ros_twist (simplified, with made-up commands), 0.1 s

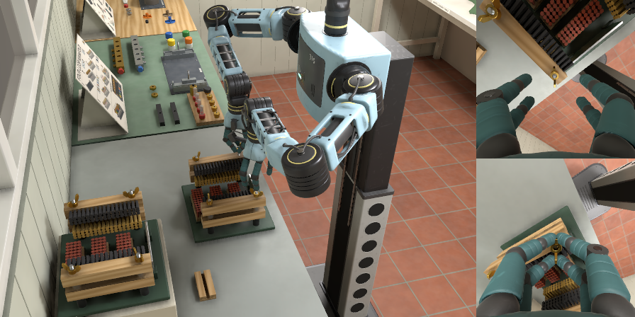R 298 -110 160, -1 1 -100, -86 51 2, 0, tips 19 -6 130, 19 8 131, -19 7 131, -19 -7 131. L 298 110 200, 0 0 -100, -68 -73 0, 64, tips 19 40 131, 19 -40 131, -19 -40 131, -19 39 131. Base. Camera 622 1228 1115, -19 -79 -59, -97 24 -1

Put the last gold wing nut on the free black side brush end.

right_twist: {linear: {x: 0.000, y: 0.004, z: -0.023}, angular: {x: 0.00, y: 0.00, z: 0.00}}
right_gripper: {position: 0.000}
right_thumb: {thumb_x: 0.000, thumb_y: -0.011, thumb_z: 0.011}
right_index: {index_x: 0.000, index_y: -0.005, index_z: -0.013}
right_middle: {middle_x: 0.000, middle_y: 0.000, middle_z: 0.000}
right_ring: {ring_x: 0.000, ring_y: 0.000, ring_z: 0.000}
left_twist: {linear: {x: 0.000, y: 0.000, z: 0.000}, angular: {x: 0.00, y: 0.00, z: 0.00}}
left_gripper: {position: 0.064}
left_thumb: {thumb_x: 0.000, thumb_y: 0.000, thumb_z: 0.000}
left_index: {index_x: 0.000, index_y: 0.000, index_z: 0.000}
left_middle: {middle_x: 0.000, middle_y: 0.000, middle_z: 0.000}
left_ring: {ring_x: 0.000, ring_y: 0.000, ring_z: 0.000}
cmd_vel: {linear: {x: 0.000, y: 0.000}, angular: {z: 0.00}}
